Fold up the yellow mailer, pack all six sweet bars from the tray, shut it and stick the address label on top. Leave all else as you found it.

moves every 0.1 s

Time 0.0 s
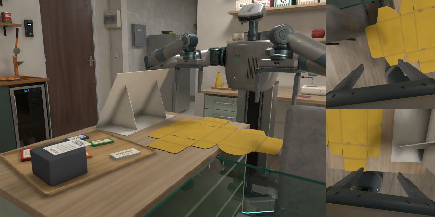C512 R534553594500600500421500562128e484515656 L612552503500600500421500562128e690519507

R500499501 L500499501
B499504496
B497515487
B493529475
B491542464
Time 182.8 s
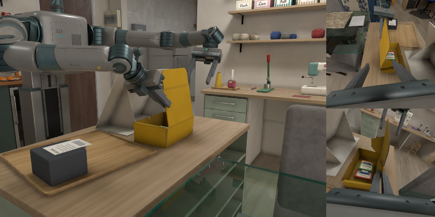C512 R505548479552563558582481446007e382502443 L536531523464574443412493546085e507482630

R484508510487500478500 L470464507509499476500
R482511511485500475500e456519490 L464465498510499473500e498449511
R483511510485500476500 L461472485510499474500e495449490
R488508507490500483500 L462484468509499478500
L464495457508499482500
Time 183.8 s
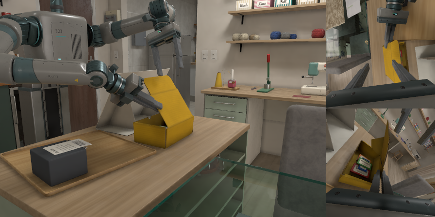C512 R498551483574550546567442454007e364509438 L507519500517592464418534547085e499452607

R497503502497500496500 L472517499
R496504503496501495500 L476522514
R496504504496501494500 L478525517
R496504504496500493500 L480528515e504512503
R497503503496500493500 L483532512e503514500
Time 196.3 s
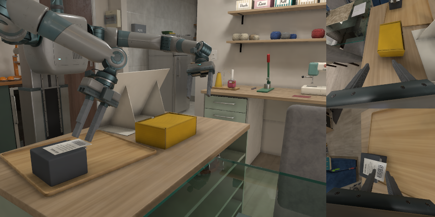C512 R439565434466587463558550565036e387467443 L540550539486579440411517543085e506486653

R494506496
R495495497
R496491498
R497489498 L499499500
R498488498
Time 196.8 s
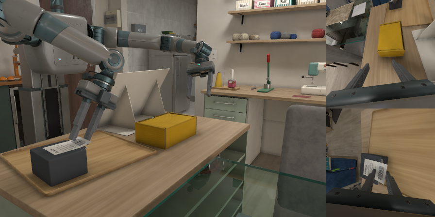C512 R437567432467587463558550565036e385468442 L540550539486579440411517543085e506486653

hold
R499495500
R499498501
hold
hold
hold
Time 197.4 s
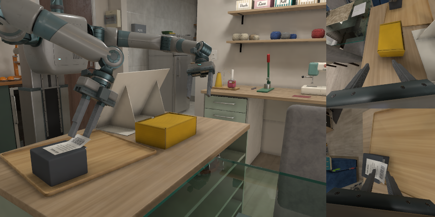C512 R437564431467587463558550565036e384467441 L540550539486579440411517543085e506486653

hold
R499499500500500500464
hold
hold
hold
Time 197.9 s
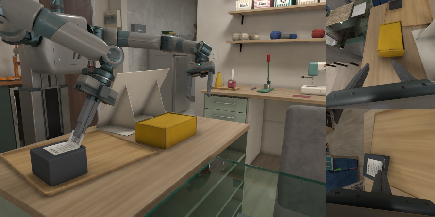C512 R437563431466586462558551564000e384466441 L540550540486579440411517543085e506486653

R498502500
R496497498502500498500
R492489494505500495500
R488479489509501491500
R482468482513501488500
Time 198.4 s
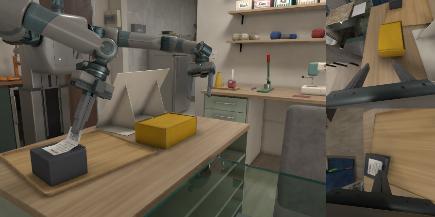C512 R435559429472591468561542567000e378464439 L541551540486579440411517543085e506486653

R477460477517500484500
R478451478520500481500
R482443482523500479500
R489445489520500482500e442492495
R495456495512500488500
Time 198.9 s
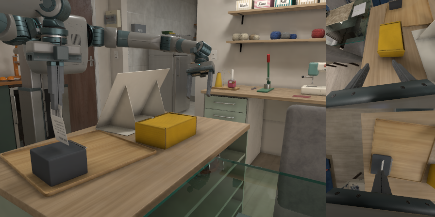C512 R427537421498600498567503574000e346460432 L540550539486579440411517543085e506486653

R499473500505500495500
R500487502
hold
hold
hold
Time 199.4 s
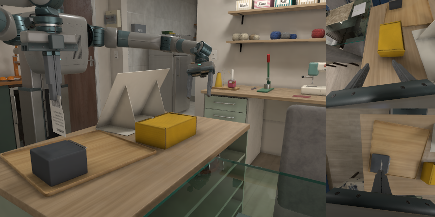C512 R427533421500600500567500574000e342458432 L540550539486579440411517543085e506486653

hold
hold
hold
R500499502
hold
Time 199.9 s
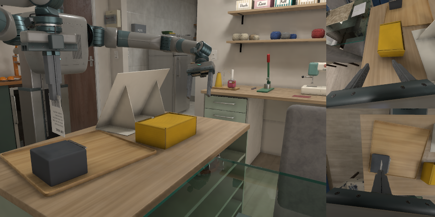C512 R427533421500600500567500574000e342458432 L540550539486579440411517543085e506486653

hold
hold
R519498517500488500500
R539498532500477500500
R554499545500468500500
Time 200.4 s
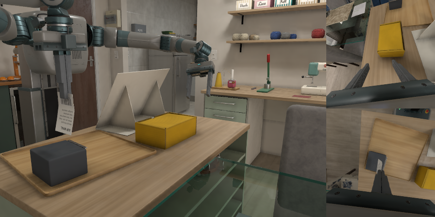C512 R435532428500600500554500584000e348457432 L540550539486579440411517543085e506486653

R558500548500466500500
R558499548500466500500e561494514
R556499547500466500500e562496517
R556498547499466499500e562498520
R556499547500466499500e562501523
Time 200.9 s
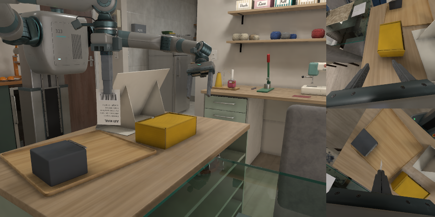C512 R460532448500600500504500600000e373455439 L540550539486579440411517543085e506486653

R557499547500466499500e562504526
R557499547500466500500e561505530
R556499547500466500500
R556499547500466499500
R556499547500466499500
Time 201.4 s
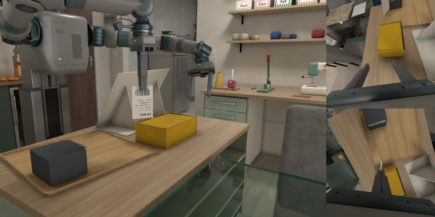C512 R485532469499600500454499589000e399457452 L540551539486579440411517543085e506486653

R556500546500467499500
R556502546500469499500
R555505545500472499500
R546508539499480499500
R537510531499488499500
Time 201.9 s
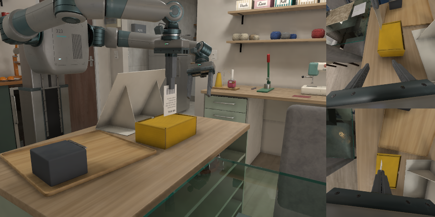C512 R507534487499600500423499564000e423462474 L541551539486579440411517543085e506486653

R528511523499494499500
R523510518500496499500
R514507512
R506503506
hold
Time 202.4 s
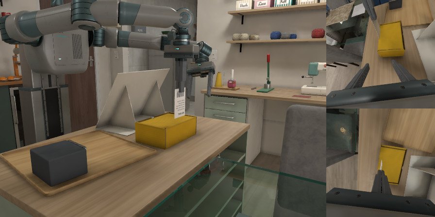C512 R517538495499600500419499559000e432467487 L541551539486579440411517543085e506486653

hold
hold
R498499500500500499500
R498500500
R497506500
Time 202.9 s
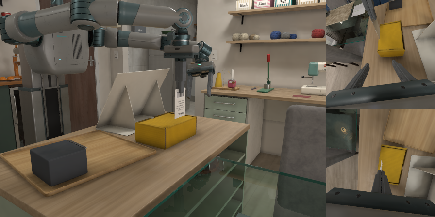C512 R517538495500600500419500559000e431466486 L540550539486579440411517543085e506486653

R497513499
R496515500
R495513501
R491507505
R486504510
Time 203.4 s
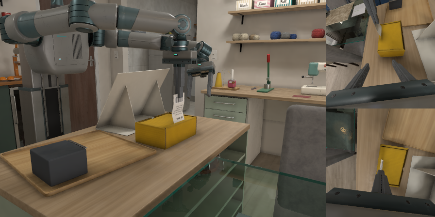C512 R516544496500600500419500559000e430469485 L540550539486579440411517543085e506486653

R480505514
R476508516
R475514517e492502486
R476519517e493503489
R479524515e494509491
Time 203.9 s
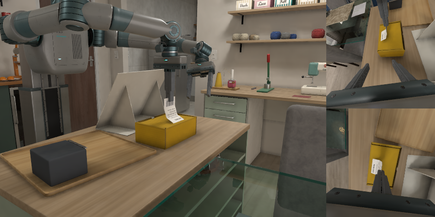C512 R506550503500600499419501559000e426468477 L540550539486579440411517543085e506486653

R482528513
R486530508
R491528505
R495519502
R497509501
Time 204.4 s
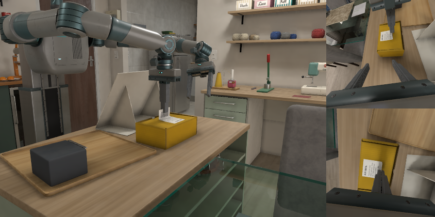C512 R502561506500600500419500559000e424474474 L540550539486579440411517543085e506486653

hold
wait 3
R498499499
R497499499
hold
hold
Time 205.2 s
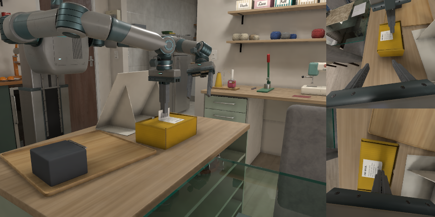C512 R501561506500600500419500559000e424474474 L540550539486579440411517543085e506486653

hold
R498499500500500500540
R498499500500500500540
R498499499500500500540
R499499499500500500535
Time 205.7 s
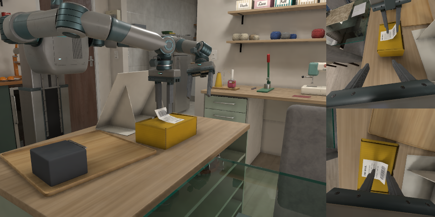C512 R501561506500600500419500559054e424474474 L540550539486579440411517543085e506486653

hold
hold
hold
R501499499
R504499496
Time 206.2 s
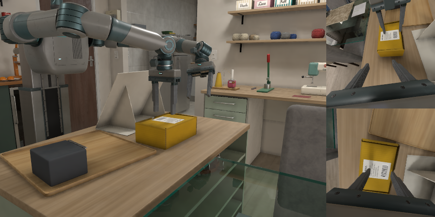C512 R502561505500600500419500559075e424474474 L540550539486579440411517543085e506486653

R507499493
R508499492
R506499494
R503499496
hold
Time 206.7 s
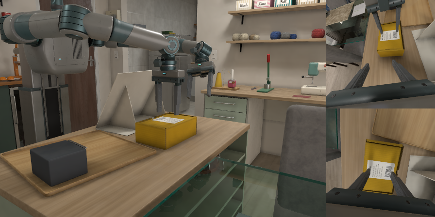C512 R505561503500600500419500559075e425475476 L540551539486579440411517543085e506486653

hold
hold
R499507499
R499514498
R499519498
R499516499
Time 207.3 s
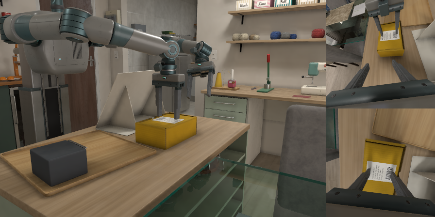C512 R505566502500600500419500559075e426478477 L540550539486579440411517543085e506486653

hold
R498500500
R498476500
R495452498
R485437494
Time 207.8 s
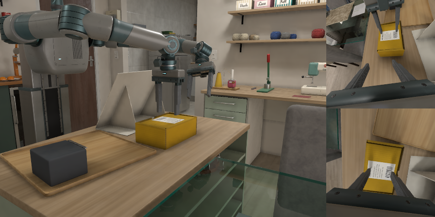C512 R505558502500600500419500559075e425475476 L541551539486579440411517543085e506486653

R471438488
R455450480
R444461475e456471458
R438469473e450475457
R439473474
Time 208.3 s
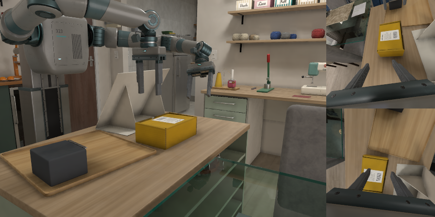C512 R485539493501600499419501559075e409460459 L540550539486579440411517543085e506486653

R457481482
R477491491
hold
R498500500
hold
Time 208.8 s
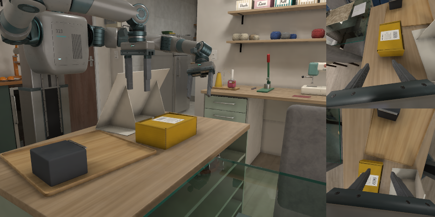C512 R477536489500600500419500559075e400457453 L541551539486579440411517543085e506486653

hold
hold
hold
hold
hold
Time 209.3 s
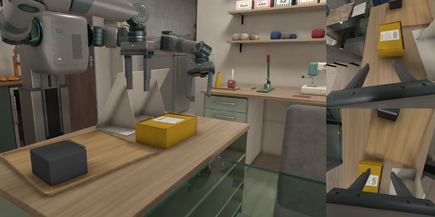C512 R477536489500600500419500559075e400457453 L540550539486579440411517543085e506486653

hold
hold
hold
hold
hold
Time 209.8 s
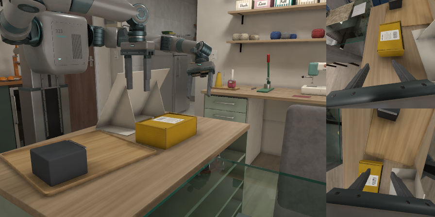C512 R477536489500600500419500559075e400457453 L540550539486579440411517543085e506486653

done
